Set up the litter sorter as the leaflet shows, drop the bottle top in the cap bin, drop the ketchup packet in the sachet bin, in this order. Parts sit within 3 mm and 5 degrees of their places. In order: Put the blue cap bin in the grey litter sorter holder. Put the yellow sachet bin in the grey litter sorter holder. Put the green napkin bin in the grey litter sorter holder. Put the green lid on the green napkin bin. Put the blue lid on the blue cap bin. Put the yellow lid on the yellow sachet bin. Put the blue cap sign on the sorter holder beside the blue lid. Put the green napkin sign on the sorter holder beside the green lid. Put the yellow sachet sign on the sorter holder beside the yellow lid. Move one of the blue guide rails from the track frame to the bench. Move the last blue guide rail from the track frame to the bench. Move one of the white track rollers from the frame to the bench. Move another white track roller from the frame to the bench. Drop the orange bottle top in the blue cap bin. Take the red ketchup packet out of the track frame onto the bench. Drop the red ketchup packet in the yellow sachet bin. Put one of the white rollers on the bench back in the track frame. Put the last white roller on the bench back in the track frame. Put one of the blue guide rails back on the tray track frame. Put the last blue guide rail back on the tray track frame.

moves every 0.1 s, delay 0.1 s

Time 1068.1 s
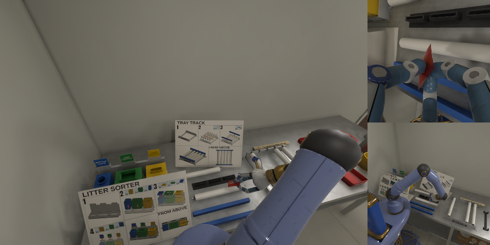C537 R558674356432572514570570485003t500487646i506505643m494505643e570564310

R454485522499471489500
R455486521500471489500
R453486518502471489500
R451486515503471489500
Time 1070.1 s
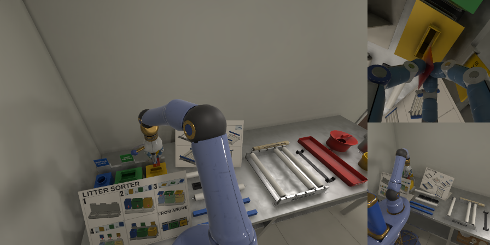C537 R460655373500600500478500598003t500488646i506505643m495505643e507556318

hold
R500500500
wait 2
R501501500501499500500
R502505497503499501500
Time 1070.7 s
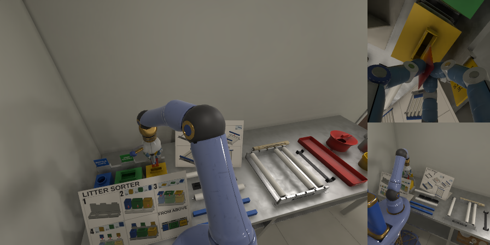C537 R459655373500600501478499598003t500488646i506505643m495505643e507556318

R502510495504498501500
R502512496503498501500
R501514499
R500515501
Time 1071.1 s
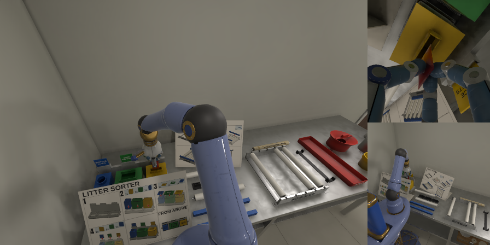C537 R460661372499600505475495597002t500488646i506505643m495505643e507556317

R500515500
R500514500
R501512499
R500508500
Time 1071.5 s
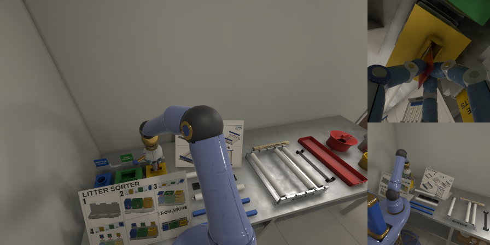C537 R460666372499600505475495597002t500488646i506505643m495505643e506558319

R500504500t500510495i492494494m509493494
Rt500503498i497498498m503498498
R500500500t500499500i501500500m499500500
Rt500499500i501501500m499501500
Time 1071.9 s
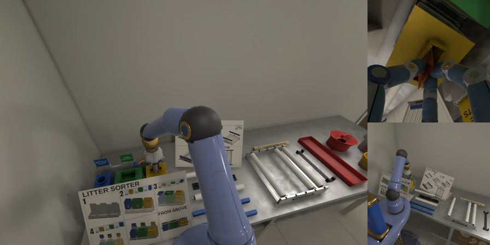C537 R460668372499600505475495597004t500486646i506506643m494506643e506558320

Rt500498500i502501500m498501500
Rt500498500i502501500m498501500
Rt500495500i505502501m495503501
Rt500495500i507503502m493503502
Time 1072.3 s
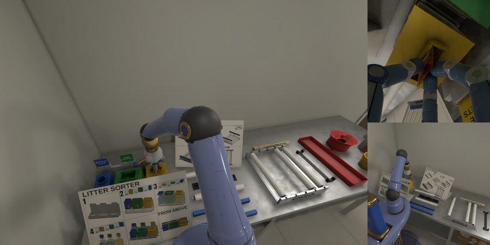C537 R460668372498600505475495597009t500484646i508507643m492507644e505558320

Ri507503502m492503502
Ri506502502m494502502
Rm496501501
Rt500499501i503501501m497501501
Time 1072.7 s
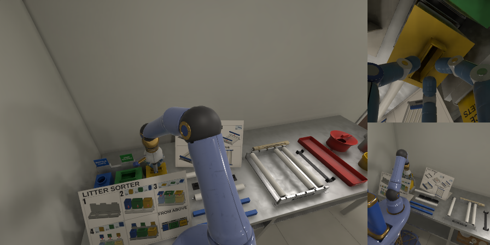C537 R460668372498600505475495597023t500480646i516510646m484510646e505558320

hold
R501497500
R501493500
R500489500
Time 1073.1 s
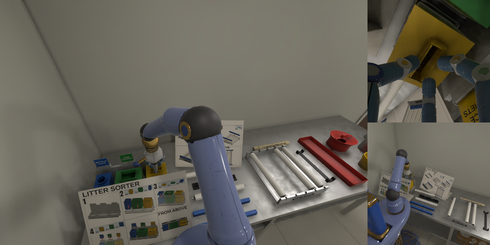C537 R460667372498600505475495597026t500479647i518510646m482511646e506558319

R500487500
R500489500
R500493500
R500497500
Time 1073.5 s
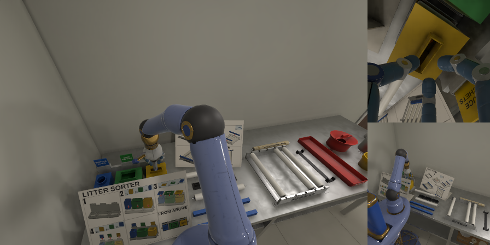C537 R460662372498600505475495597026t500479647i518511646m482511646e507556318

hold
hold
R508495503
R518492506t500497499i503501500m497501500
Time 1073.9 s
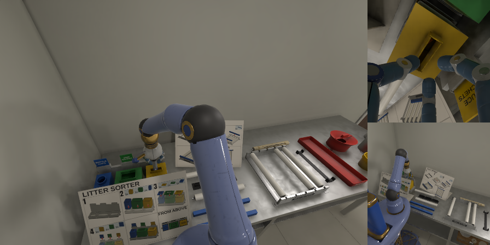C537 R460662372498600505475495597026t500479647i518511646m482511646e508556317

R531499508t500492499i508504500m493504500
R541508511499501499500t500487500i512507500m488507500
R546514512t500488500i511506500m489506500
R546517513
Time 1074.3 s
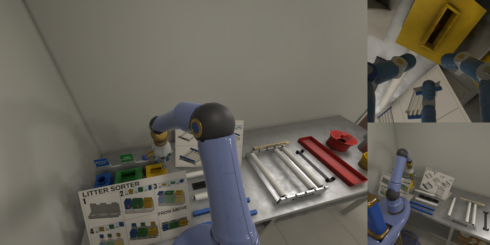C537 R475663376499600504476496597044t500469646i526515646m474515646e514555318

R545519513499500500500
R545520513i501501500
R544522512499501499500e521511515
R543524512499501499500e521513516
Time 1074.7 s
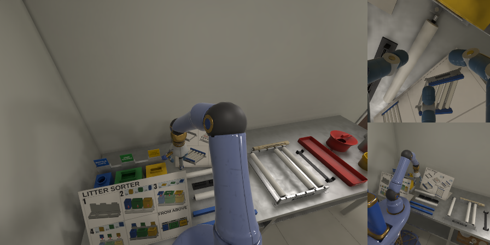C537 R495671382499600503476497597055t500464646i531518646m469518646e523558323

R541528511
R538531511499500500500
R530531509
R521529507
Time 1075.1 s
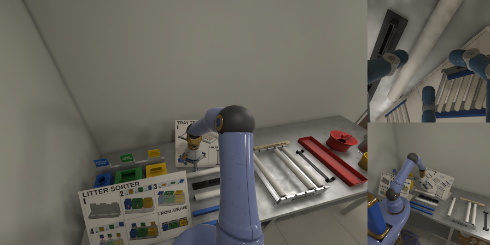C537 R512684386499600501477499597055t500464646i531518646m469518646e531566331

R512523504
R506517502
R502510500
R501504500
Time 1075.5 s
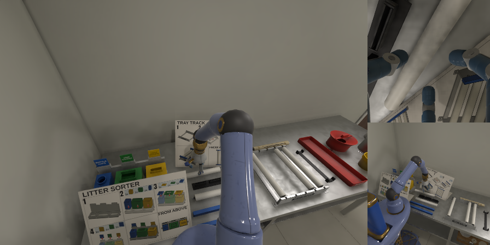C537 R517694388499600501477499597055t500464646i531518646m469518646e532571335

hold
hold
hold
R499506499499501499500
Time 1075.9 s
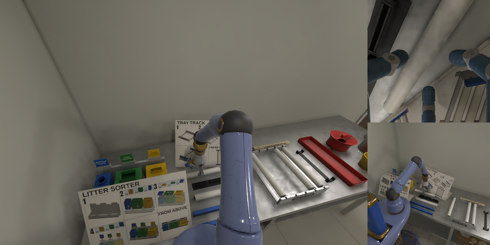C537 R517694388499600501477499597055t500464646i531518646m469518646e532571335

R499513499
R499517499
R500516500
R500513500
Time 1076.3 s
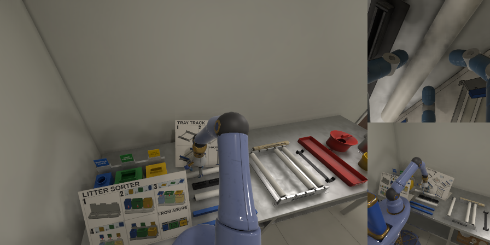C537 R517701388500600500478500597055t500464646i531518646m469518646e531576338

R500510500t500502500i499499500m502499500
R500507500i497498499m504498499
R500504500i499499500m501499500
R500501500t500502500i497498500m503498500
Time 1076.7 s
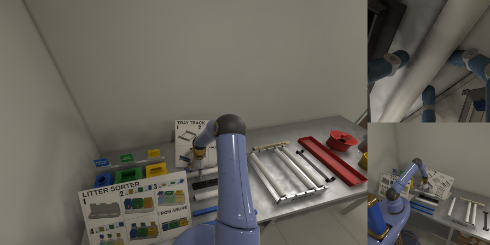C537 R517704388500600500478500597051t500466646i529517646m471517646e531578339

Rt500500501i500500501m499500501
Rt500502500i499500500m502499500
Rt500504500i496498500m504498500
Rt500505500
Rt500505500m504498500
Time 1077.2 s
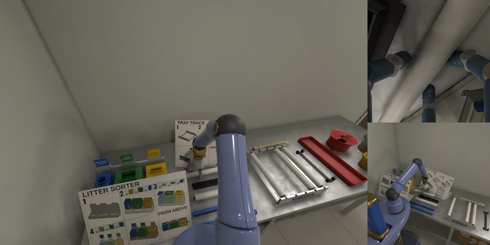C537 R517704388500600500478500597045t500469647i526515646m474515647e530578339

Rt500501500i500499500m501499500
Rt500504498i496497498m505497498
Rt500507497i491494496m510494496
Rt500510496i488493495m512492495
hold
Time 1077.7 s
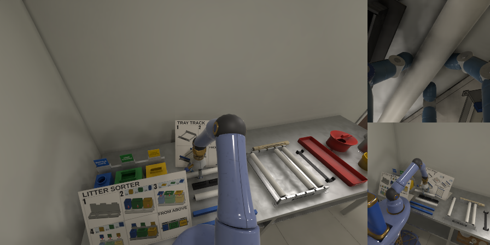C537 R517704388500600500478500597037t500471646i521514645m480514645e530578339

Rt500510497i492493497m508493497
Rt500511497i495494498
Rt500510497i494494498
hold
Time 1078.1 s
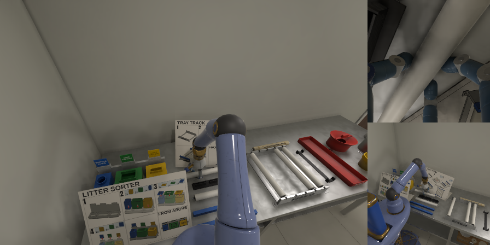C537 R517704388500600500478500597034t500471646i518514644m482514645e530578339

R500496500
R500493500
R500490500
R501488500
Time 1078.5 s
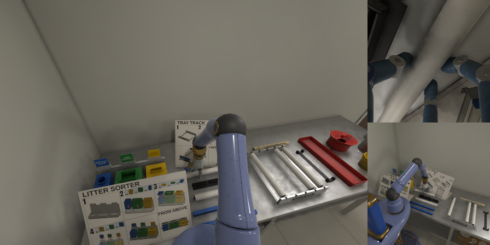C537 R517701388500600500478500597033t500471646i517514644m482514645e531576338

R501487500
R500488500
R500493500
hold
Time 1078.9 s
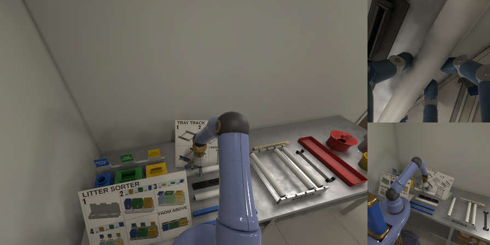C537 R517698388500600500478500597033t500471646i517514644m482514645e531573337

R500499500
hold
R501497499
R503489497500503500500
R506481493500507500500
